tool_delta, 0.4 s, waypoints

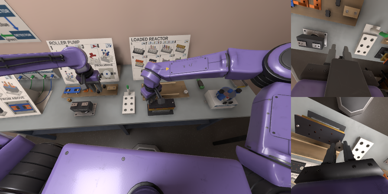R 28 489 278, 0 100 0, -80 0 -59, 25. L -274 459 332, 0 100 0, 100 0 7, 25. Base. Head 5 59. Camera 620, 0 85 52, 100 0 0

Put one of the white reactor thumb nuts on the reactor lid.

R499500522500500500494 L500500500 B500500500
